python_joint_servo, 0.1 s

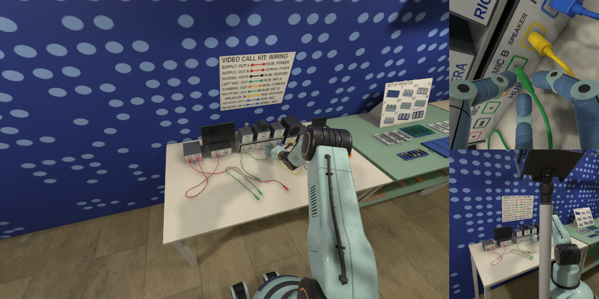R joints 29 59 85 -44 -41 -155, 682 -275 42, 89 0 -46, -46 0 -89, 20, tips 0 -18 147, 16 9 146, -16 9 147. Torso joints 277. Base. Head -14 44. Camera 52 190 731, 70 -17 -69, -24 -97 0
arm.servo_j([0.501, 1.028, 1.489, -0.763, -0.715, -2.700])
arm.gripper.move(0.020)
arm.move_thumb(0.000, -0.018, 0.147)
arm.move_index(0.016, 0.009, 0.146)
arm.move_middle(-0.016, 0.009, 0.147)
torso.move(0.277)
base.move(0.000, 0.000, 0.000)
head.move(-0.244, 0.767)

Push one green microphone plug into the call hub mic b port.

arm.servo_j([0.507, 1.053, 1.495, -0.716, -0.797, -2.748])
arm.move_thumb(0.000, -0.019, 0.147)
arm.move_index(0.017, 0.010, 0.147)
arm.move_middle(-0.016, 0.009, 0.146)
